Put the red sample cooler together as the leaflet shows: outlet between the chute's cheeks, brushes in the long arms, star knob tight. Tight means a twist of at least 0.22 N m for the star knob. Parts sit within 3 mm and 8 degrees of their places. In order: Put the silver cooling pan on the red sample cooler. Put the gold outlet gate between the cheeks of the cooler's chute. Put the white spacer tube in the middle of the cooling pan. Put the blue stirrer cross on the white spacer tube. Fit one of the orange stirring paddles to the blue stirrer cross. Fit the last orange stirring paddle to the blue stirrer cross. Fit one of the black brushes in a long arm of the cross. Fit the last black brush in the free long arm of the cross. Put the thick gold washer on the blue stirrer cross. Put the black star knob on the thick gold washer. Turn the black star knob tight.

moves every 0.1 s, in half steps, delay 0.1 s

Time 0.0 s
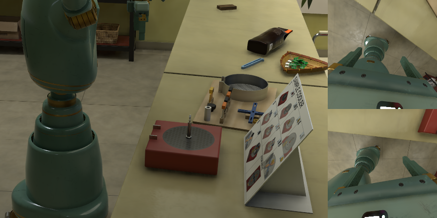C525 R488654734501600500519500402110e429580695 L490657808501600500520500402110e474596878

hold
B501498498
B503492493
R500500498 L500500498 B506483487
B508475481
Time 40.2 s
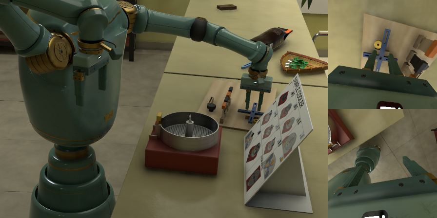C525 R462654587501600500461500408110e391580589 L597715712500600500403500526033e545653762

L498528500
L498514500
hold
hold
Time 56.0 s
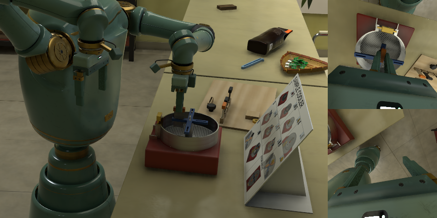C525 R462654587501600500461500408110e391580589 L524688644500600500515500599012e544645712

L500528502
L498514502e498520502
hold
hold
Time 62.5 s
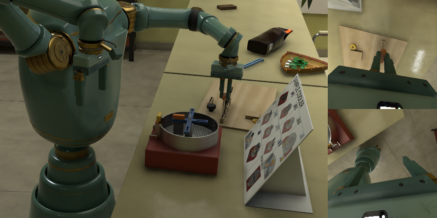C525 R462654587500600500461500408110e391580589 L569701706500600499403500526012e542646774

L483456461500524500500
L479456449500530500500
L479460447502534500500
L479466447500536500500e515494454
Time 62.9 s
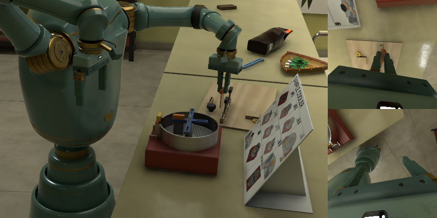C525 R462654587500600500461500408110e391580589 L565691697500600500411500545012e544642768

L479472449500536500500
L479476450500536500500
L479476450500536500500
L479478452498534500500
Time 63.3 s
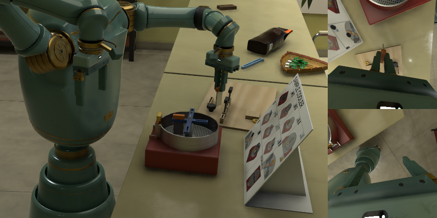C525 R462654587501600500461500408110e391579589 L561685687500600500424500566012e548640757

L480480455498534500500
L480482457500536500500
L480484455500536500500
L481484453500534500500
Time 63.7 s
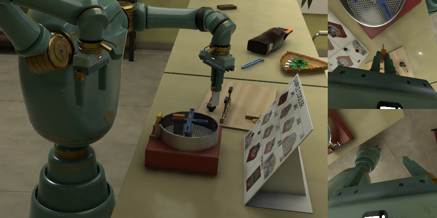C525 R462654587500600500461500408110e391579589 L556681675499600500448500586012e549639747

L481484453498534500500
L481486451498536500500
L477488448500536500500
L477488446500534498500
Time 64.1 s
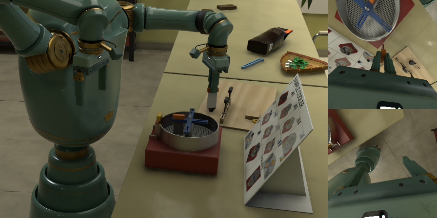C525 R462654587500600500461500408110e391579589 L552678664499600500473500596012e549638736

L476488444498534498500
L474488440498534500500e489508436
L473490437500534500500
L473494435500530500500
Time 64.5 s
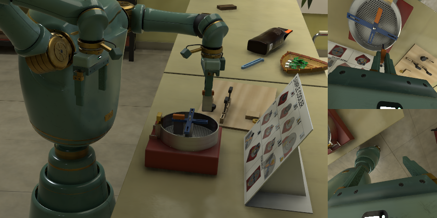C525 R462654587500600500461500408110e391579589 L546675651499600500500500600012e548638723

L479500447498522500500
L485508465498514500500
L492506485498508500500
hold
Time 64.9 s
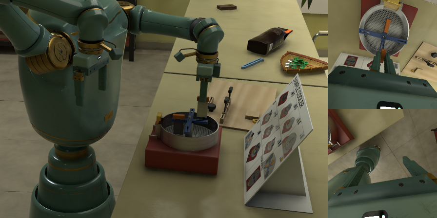C525 R462654587500600500461500408110e391580589 L542676641499600500515500599012e544640711

hold
hold
L500500500
L500504500
L500512502502498498500
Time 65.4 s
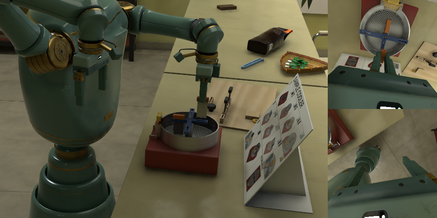C525 R462654587501600500461500408110e391580589 L542676641499600500516501599012e544640711

L500516502
L498516502500500500500
L498522502
L500530502
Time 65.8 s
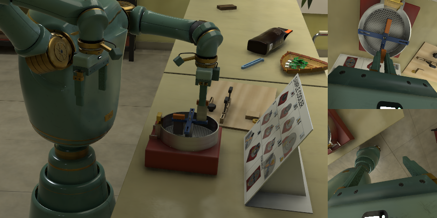C525 R462654587501600500461500408110e391580589 L542679641500600501515500599012e544642711

L500540500
L500548500
L500548500e494546501
L500536502500498500500
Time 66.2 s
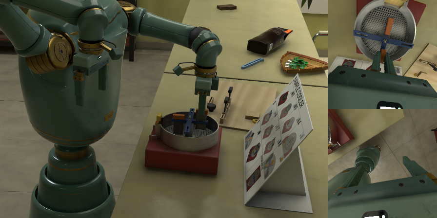C525 R462654587501600500461500408110e391580589 L542688641499600501515500599012e543649711

L498520502
hold
L498502500
hold
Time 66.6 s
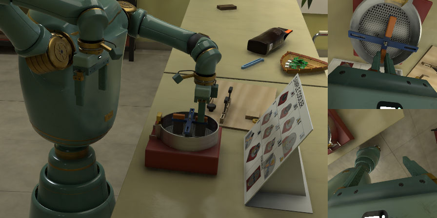C525 R462654587501600500461500408110e391580589 L542693641499600500514500599012e542654711

hold
hold
L500502502500500500514
hold
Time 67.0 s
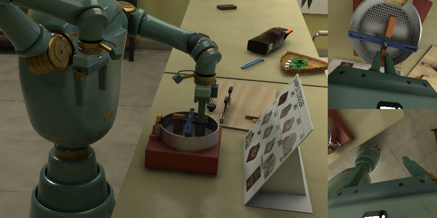C525 R462654587501600500461500408110e391580589 L542693641499600501514500599012e542654711

L500502500
hold
L500488502
L501466506498496500500
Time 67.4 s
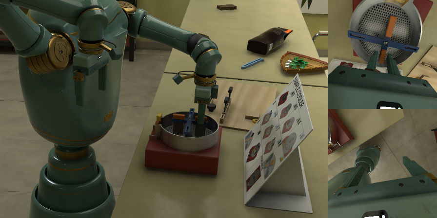C525 R462654587501600500461500408110e391580589 L542693641499600501514500599026e542654711

L508460527498488500500
L519470561500482500500
L528484585502476500500
L533496594502470500500
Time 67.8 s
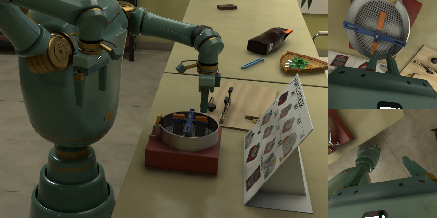C525 R462654587501600500461500408110e391580589 L545686650500600500504500600026e546649718

L533504594500466500500e513500593
L532506589500464502500e507504590
L528508585502464502500e502500583
L529508583502464500500e497498578
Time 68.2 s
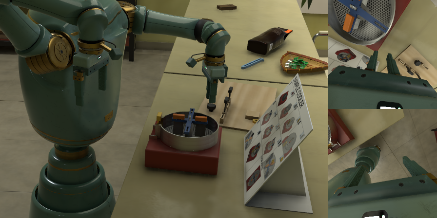C525 R462654587501600500461500408110e391580589 L552687668500600499482501598026e549648739

L529506581502464500500
L525508576502466500500
L526508574500466500500
L526506572500464500500
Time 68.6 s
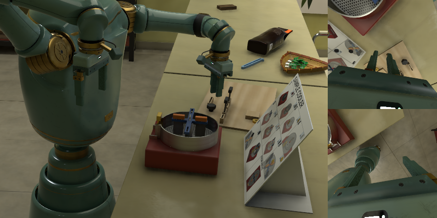C525 R462654587501600500461500408110e391580589 L559689687500600500453500588026e548647756

L526506572502464502504
L526508574502466502500
L526510574500466500497
L525508576500464498500
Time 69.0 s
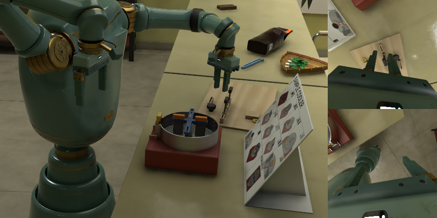C525 R462654587501600500461500408110e391580589 L564691704499600499431500572030e543647770

L527508579500464500500
L529510583500466500500
L530512587502466500500
L531514591502466500500
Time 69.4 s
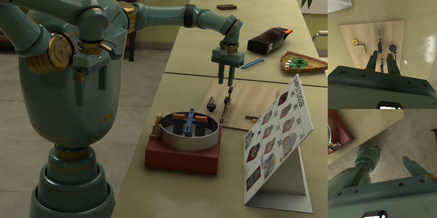C525 R462654587501600500461500408110e391580589 L571693722500600499414500551027e536646783

L530514589500470500500
L528516585500474500500
L525518568500480498500
L516522545500486498500
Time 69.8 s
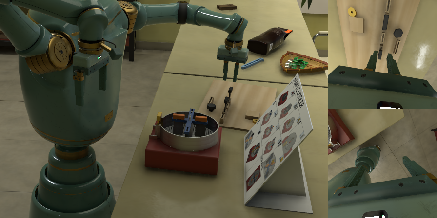C525 R462654587501600500461500408110e391580589 L577697741500600499405500530027e529646793

L507516523
L503506508502498500500
L500500502
hold
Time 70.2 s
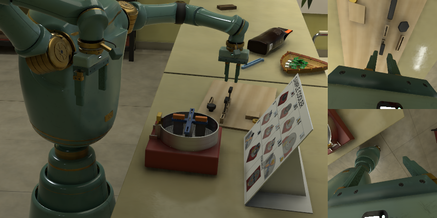C525 R462654587501600500461500408110e391580589 L579700745500600500403500526027e527646795

hold
L500522498
L498544498
L498546498
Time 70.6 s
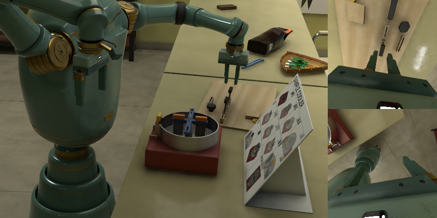C525 R462654587501600500461500408110e391580589 L579703745500600500403500526027e527647795

L500536500
L500520500
L498506500
hold
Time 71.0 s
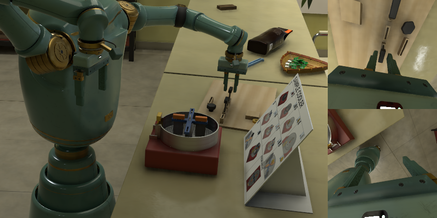C525 R462654587501600500461500408110e391580589 L579710745500600500403500526027e527649794

hold
L500498500500500500473
hold
hold
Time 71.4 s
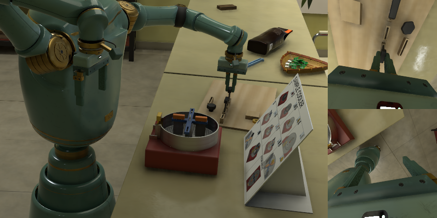C525 R462654587501600500461500408110e391580589 L579710745500600500403500526012e527649794

hold
L500496502
L498480502
L498462500
L498458500
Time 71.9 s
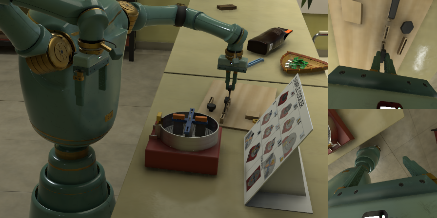C525 R462654587500600500461500408110e391580589 L579707745500600500403500526012e526649795

L500464500
L500480500
hold
hold
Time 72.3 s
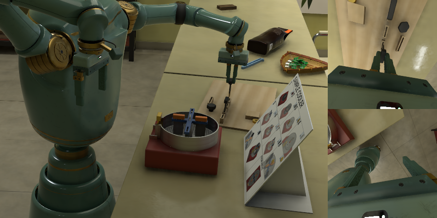C525 R462654587501600500461500408110e391580589 L579701745500600500403500526012e527647795

L497476492
L491454480
L482444455500498500500
L472444429
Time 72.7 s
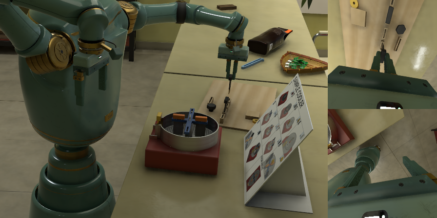C525 R462654587501600500461500408110e391580589 L577694742500600500403500525012e527645794

L466452414500498500500
L463460408
L459468405500498502500
L459472403
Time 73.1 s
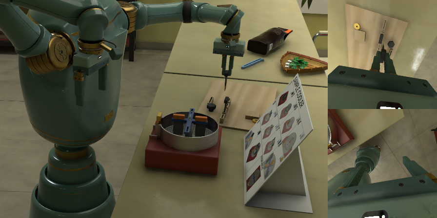C525 R462654587500600500461500408110e391580589 L570684722500600500403501524012e534642786

L461472404500498500500
L459472403498496500500
L460474401
L460478401500498500500
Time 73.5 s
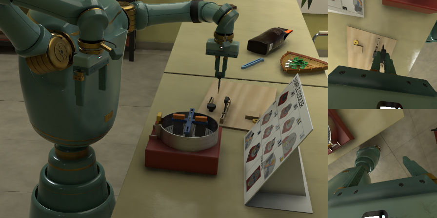C525 R462654587500600500461500408110e391580589 L561678701500600500402500522012e543638772

L459480403500496500500
L459478403
L459480403498498502500
L461482404498498500500e506484404
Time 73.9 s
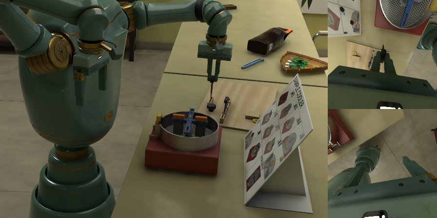C525 R462654587500600500461500408110e391580589 L552674679500600500402500520012e548631752

L462482402498498500500e500486405
L460482401498496500500e492482402
L460484401e485484405
L460484401498498500500e477484404
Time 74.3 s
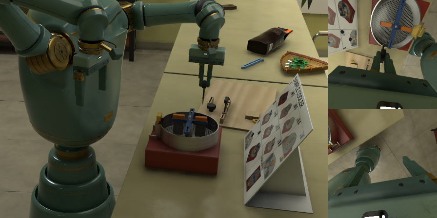C525 R462654587500600500461500408110e391580589 L543670657500600501401500517012e548627731

L460488401498498500500e471490407
L462494402
L465510408498498500500
L471526419
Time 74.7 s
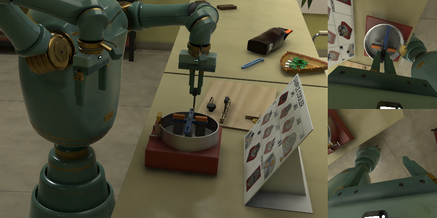C525 R462654587500600500461500408110e391580589 L534669635500600501401500516012e541624708

L481534447
L491534477
L499520494
L500506500498500500500
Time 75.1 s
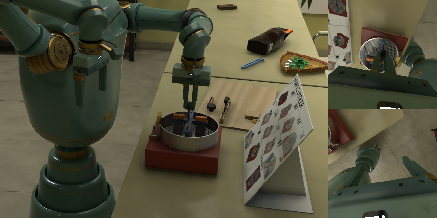C525 R462654587500600500461500408110e391580589 L531676625500600500401500515012e536628697

hold
hold
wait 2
L502500502
hold
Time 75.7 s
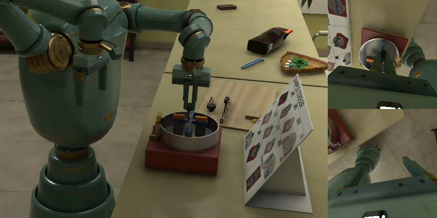C525 R462654587501600500461500408110e391580589 L531676625500600500401500515012e536629697

hold
hold
L498506502
L496516501
L498518502
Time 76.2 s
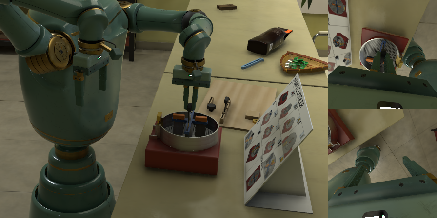C525 R462654587501600500461500408110e391580589 L531677626500600500401500515012e536629697

L498518500
L498526500
L500534502
L500544502
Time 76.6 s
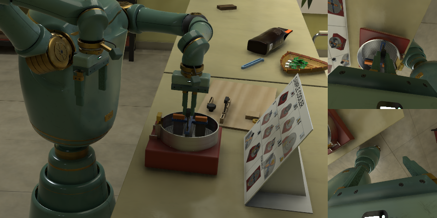C525 R462654587501600500461500408110e391580589 L530682625500600500401500515012e536633697

L500550500
L500540500
L500526500
L498512502
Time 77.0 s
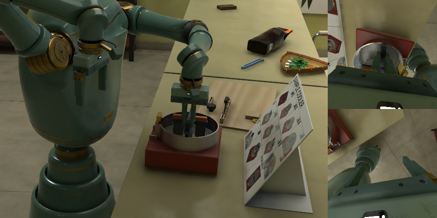C525 R462654587501600500461500408110e391580589 L531692626500600500401500515012e537639697

hold
L500500502
L500500500500498500500
hold
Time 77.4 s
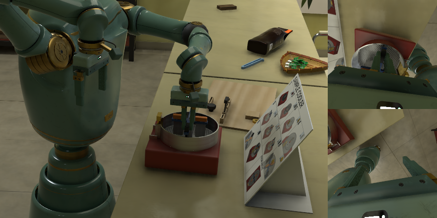C525 R462654587501600500461500408110e391580589 L530693626500600500401500515012e537640698

hold
L500500502500500500515
L500500502500500500514
hold
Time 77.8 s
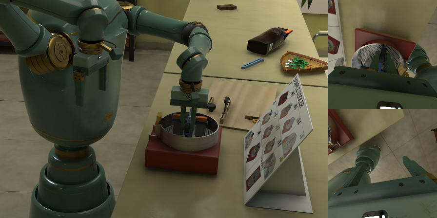C525 R462654587501600500461500408110e391580589 L531693626500600500401500514027e537640697

hold
L500494500
L501476504
L504458513
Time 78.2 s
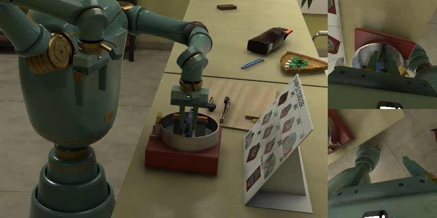C525 R462654587501600500461500408110e391580589 L531692626500600500401500514026e537640697

L517454539500502500500
L529460567
L538478586500504500500e539494582
L539494594e536506588
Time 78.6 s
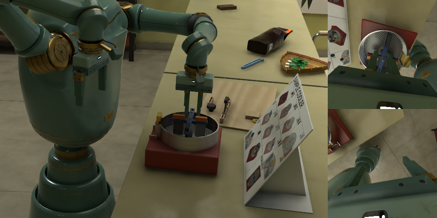C525 R462654587501600500461500408110e391580589 L535683636500600499401501516026e541634706

L539504594502502500500e529510591
L541510593502504500500
L541512593
L541512595502504502504
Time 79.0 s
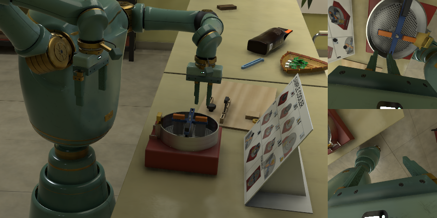C525 R462654587501600500461500408110e391580589 L544685657501600499402501518026e548636726

L543514595502504502500
L543516595502504500500
L541516595500504500497
L539518594500504500500
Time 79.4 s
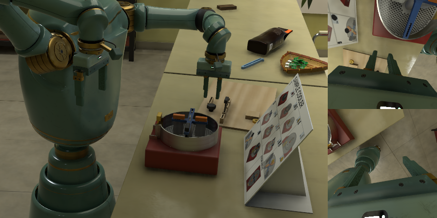C525 R462654587501600500461500408110e391580589 L554688677500600499402500521030e549639747

L537520594502504500500e480524582
L537520592502504500500e477524576
L539520593
L540520591502502500500
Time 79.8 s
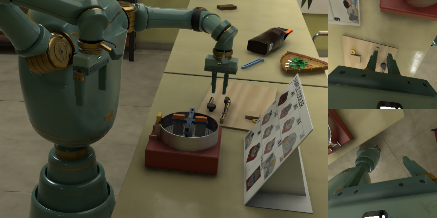C525 R462654587501600500461500408110e391580589 L562692698500600499403500524027e545644766

L538522586
L533526580500502498504
L524526558500502498500
L513522534502500500497
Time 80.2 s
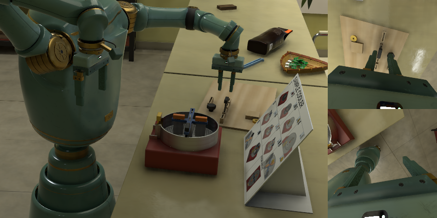C525 R462654587501600500461500408110e391580589 L570698716500600499403500526031e538647780

L506512515502500500500
L501504504
hold
hold
hold
